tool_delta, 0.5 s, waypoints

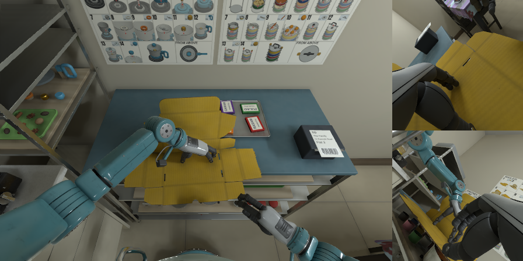R 140 578 160, -56 61 56, -48 -79 38, 35, tips 15 22 124, 21 72 125, 4 71 125. L 3 605 336, 0 100 9, -100 1 -7, 92, tips 15 6 125, 21 -99 126, 4 -102 125. Base. Head 0 52. Camera 621, 0 79 62, 100 0 0

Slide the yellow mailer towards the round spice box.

R512503518500500500501t500500500i500500500 L502507491498501499499t500499500i501501499m500498500 B500500500 E501500
